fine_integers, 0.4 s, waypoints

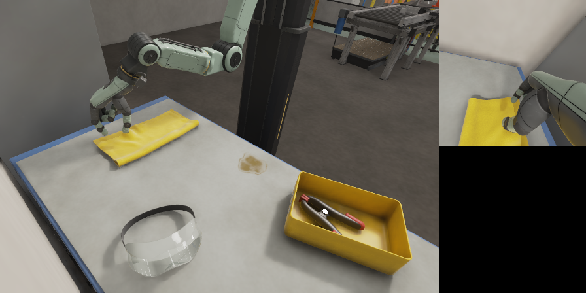R 666 -65 68, 5 8 -100, 81 -59 -1, 25, tips 19 26 149, 20 86 150, 8 52 89, -13 49 80. Camera 921 573 525, -60 -49 -64, -67 74 5
66620,-6542,6847,-27540,-13952,-1194,2459,1944,2558,14888,1986,8606,15003,821,5249,8927,-1344,4855,7968

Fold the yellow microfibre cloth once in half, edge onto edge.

71925,-9215,7198,-29343,-8793,-1803,2645,1953,2434,14903,1961,8697,15010,816,5275,8939,-1344,4861,8011
